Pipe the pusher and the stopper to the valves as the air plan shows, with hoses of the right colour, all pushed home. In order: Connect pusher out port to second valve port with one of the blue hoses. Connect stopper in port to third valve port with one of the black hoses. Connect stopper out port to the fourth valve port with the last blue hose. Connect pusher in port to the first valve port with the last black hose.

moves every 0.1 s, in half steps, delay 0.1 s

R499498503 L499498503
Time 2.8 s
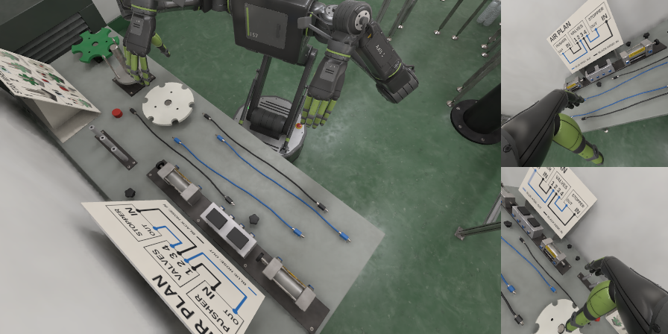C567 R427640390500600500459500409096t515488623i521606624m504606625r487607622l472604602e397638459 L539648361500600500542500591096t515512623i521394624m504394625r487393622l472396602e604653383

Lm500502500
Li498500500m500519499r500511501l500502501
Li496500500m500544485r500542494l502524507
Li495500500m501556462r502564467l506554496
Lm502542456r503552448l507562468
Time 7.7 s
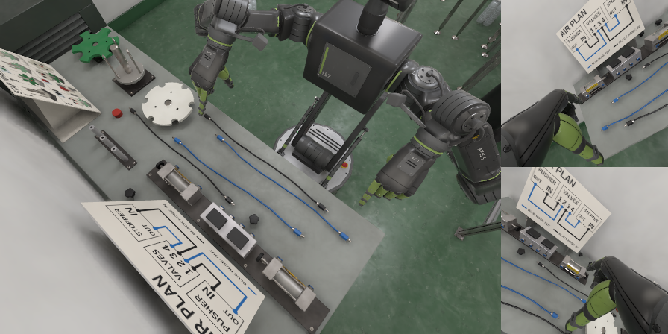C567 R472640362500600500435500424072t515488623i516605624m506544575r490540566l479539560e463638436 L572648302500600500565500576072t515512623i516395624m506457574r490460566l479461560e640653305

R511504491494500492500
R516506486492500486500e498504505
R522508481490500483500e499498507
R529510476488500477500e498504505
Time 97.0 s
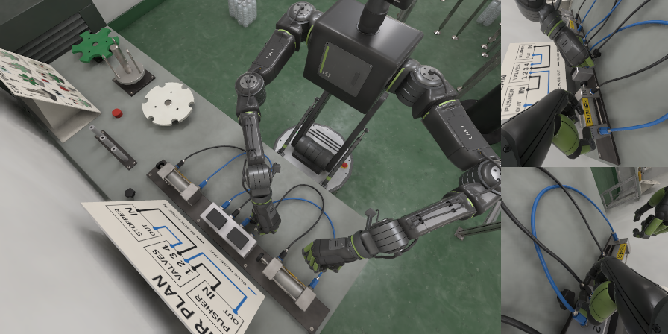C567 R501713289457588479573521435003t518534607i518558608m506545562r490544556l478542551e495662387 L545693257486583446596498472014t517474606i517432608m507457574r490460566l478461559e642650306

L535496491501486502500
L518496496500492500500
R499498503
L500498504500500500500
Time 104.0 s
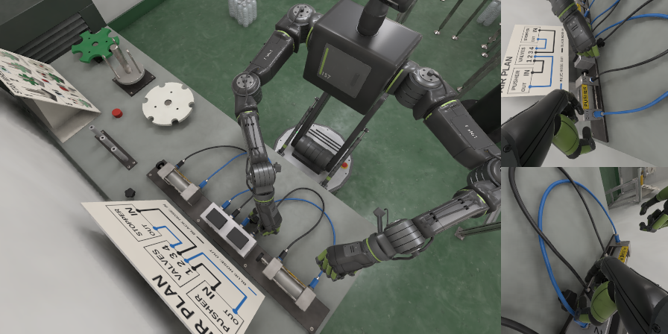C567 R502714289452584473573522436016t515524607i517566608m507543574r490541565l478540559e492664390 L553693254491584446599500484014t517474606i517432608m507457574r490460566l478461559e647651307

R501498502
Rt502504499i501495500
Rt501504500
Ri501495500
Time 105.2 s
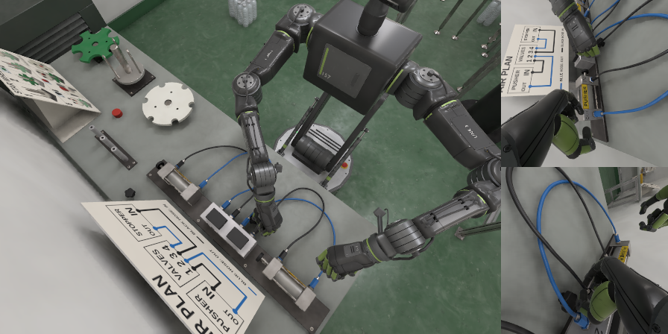C567 R502714289452584473574521436000t518535607i519554609m507543574r490541565l479540559e492664389 L553693254491584447599500484014t517474606i517432608m507457574r490460566l478461559e648651307

Rt500499499i500499499
Rt500507496i501492495m500500499r500500499l500500499
R496498500500498500500t501512493i502488492m500500497r500500497l500500497
R494498496l501500497
R490498493498496501500t501513493i502488492m500500497r500500497
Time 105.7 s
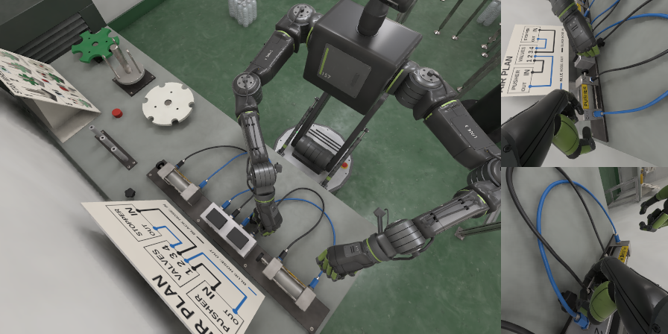C567 R502714289452584473574522436000t518536606i519552608m507544573r490541564l478540558e493664389 L553693254491584447599500484014t517474606i517432608m507457574r490460566l478461559e647651307

R487496491498496501500t501515492i503486491m500500497r500500497l501501498
R484496488t501517491i503484490m500500497l500500498
R481498487500498500500t501519489i503483488m500500497r500500497l500500498
R478500486498496501500t502521488i504481487m500500497r500501497l500500498
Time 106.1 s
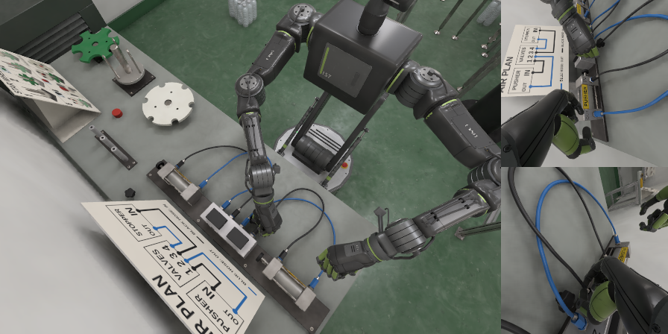C567 R502714287453584472576521438000t519536605i519552607m507544569r490541561l479540555e495664388 L553693254491584446599500484014t517474606i517432608m507457574r490460566l478461559e647651307

R479498487t502522487i504479485m500500497l500501498
R480496489498498501500m500500497r500501498l500501498
Rm500500497r500501498l500501498
R488496497m500501498
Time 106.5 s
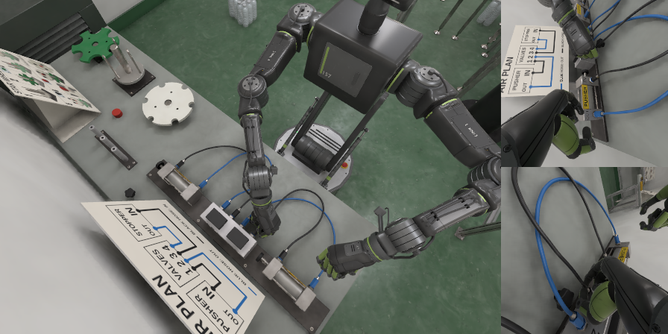C567 R501715286454584470578521441000t519536604i520552606m507544565r490541558l478541553e497665387 L553693254491584446599500484014t517474606i517432608m507457574r490460566l478461559e647651307

R494496505r500501499
R498498510500502500500i504480486m500501499r500501499
R501498513
R502496510
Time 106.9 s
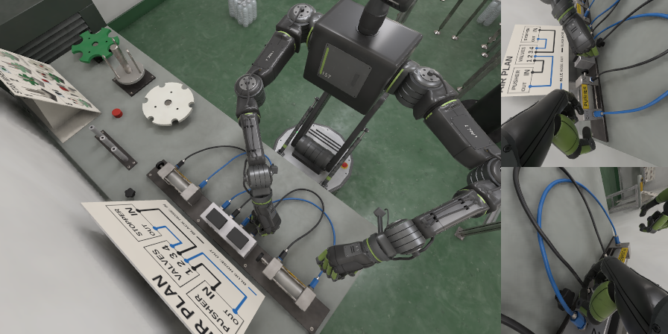C567 R501715287454584470577521440000t519537605i519552607m507545563r490543556l478541551e493665389 L553693253491584447599500484014t517474606i517432608m507457574r490460566l478461559e647651307

hold
R502498505
hold
L500494504
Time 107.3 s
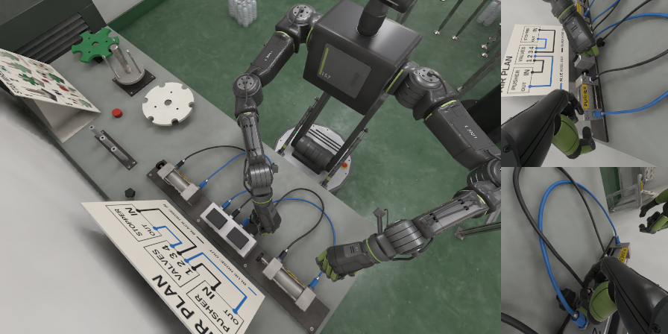C567 R501714288454584471577521440000t518537606i519552607m507545563r490543556l478541551e493665389 L553693254491584447599500484014t517474606i517432608m507457574r490460566l478461559e647651307

R502498504t501516491i503486490m500500502r500500502l500500501 L504484509
Rt500503497i500501497m500499507r500498506l500499503 L511472515
R502498504t499492501i498513500m500500508r500498505l501498507 L516458521
R502496504t499490501i498515500m500499505r500498507 L518450525
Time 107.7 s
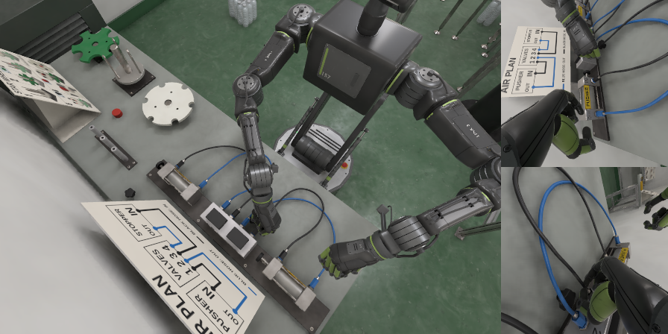C567 R501714288454584471577521440000t518537605i519554607m507544567r490541560l478541553e493665389 L555689255491584446599500484014t517474606i517432608m507457574r490460566l478461559e649651308

R507482510t499487503i498514501m500500502 L516456521
R510464517t499494501i499506501m499499504r500500504l500500502 L512468517
R513450529497508497500t500499500i500501501 L505482511
R514438542491516495500i500499500e454462534
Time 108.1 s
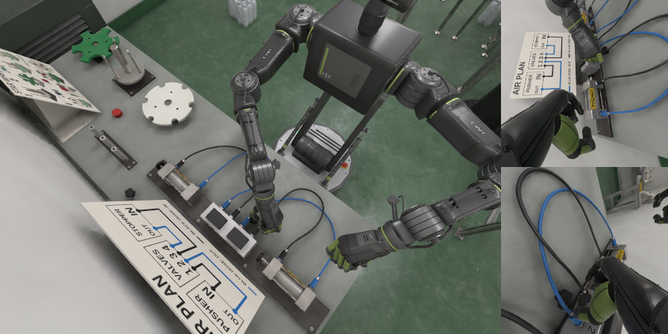C567 R503710290454584471577521439016t517525607i517569608m506543572r490540565l479539559e491663390 L558681259491584446599500484014t517474606i517432608m507457574r490460566l478461559e653649310

R506430557490522493500e445460544 L499496503e497494499
R491424568490526492500e445464553
R476422570488526492500e448466556
R468426569490524492500e454470558
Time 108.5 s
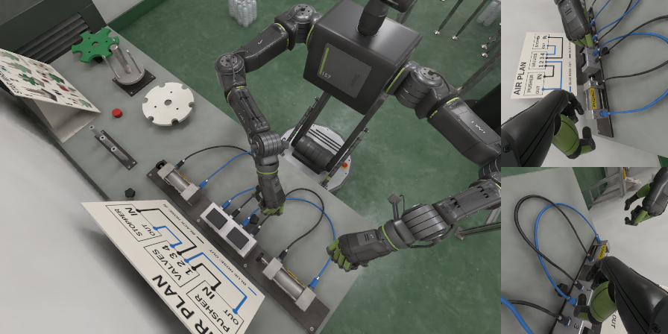C567 R502692305453583472564510424014t517526607i517568608m506543574r490540566l478539559e476653404 L558681259491584447599500484014t517474606i517432608m507457574r490460566l478461559e653649310

R467434572490524492500e457472561
R469444573490522493500e462478561
R478470564493518494500
R486490552497512497500
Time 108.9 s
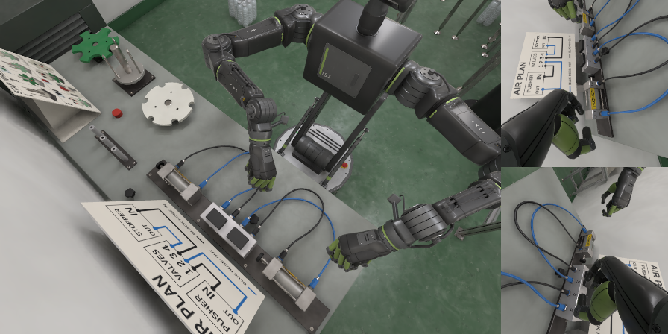C567 R496681318453584473552502415014t517526607i517568608m506543574r490540566l478539559e469649415 L558681259491584447599500484014t517474606i517432608m507457574r490460566l478461559e653648310

R494498531499506498500
hold
hold
hold
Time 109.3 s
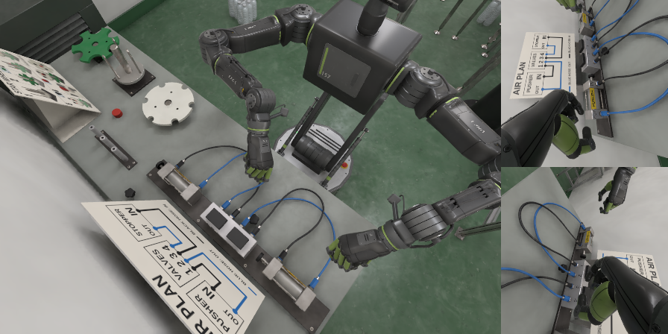C567 R495681323453584474549500413014t517526607i517568608m506543574r490540566l478539559e466649421 L558681259491584447599500484014t517474606i517432608m507457574r490460566l478461559e653648310

hold
hold
R497498503 L500494504
R496498502
hold
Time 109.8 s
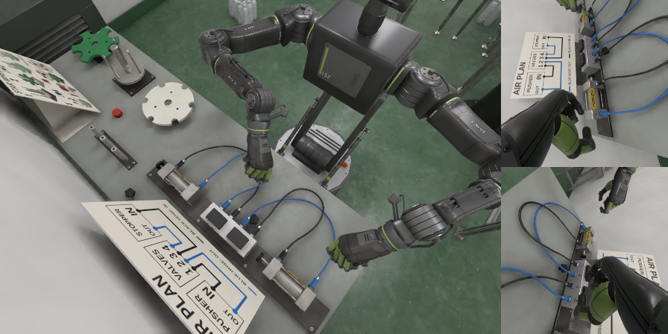C567 R495681323453584474549500413014t517526607i517568608m506543574r490540566l478539559e466649421 L558681259491584446599500484014t517474606i517432608m507457574r490460566l478461559e653648310

hold
hold
L500498504
hold
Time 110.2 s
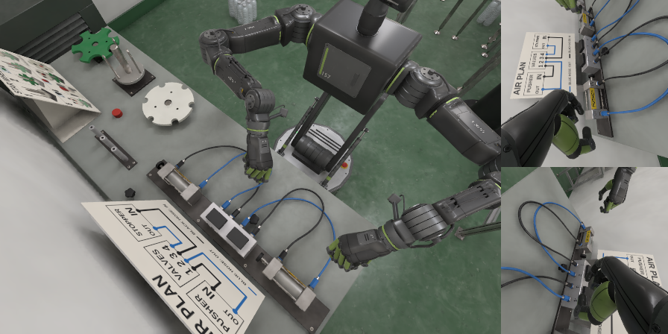C567 R495681323453584474549500413014t517526607i517568608m506543574r490540566l478539559e466649421 L558681259491584446599500484014t517474606i517432608m507457574r490460566l478461559e653648310

hold
hold
hold
hold
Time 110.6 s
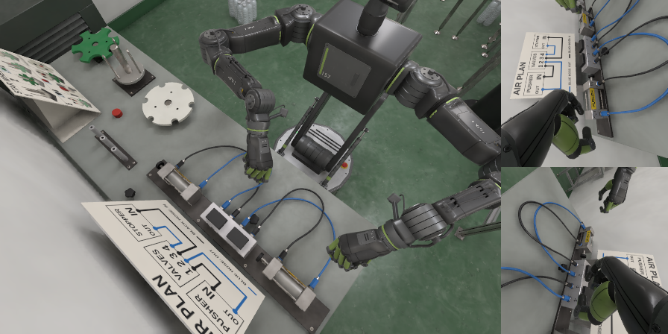C567 R495681323453584474549500413014t517526607i517568608m506543574r490540566l478539559e466649421 L558681259491584446599500484014t517474606i517432608m507457574r490460566l478461559e653648310

done
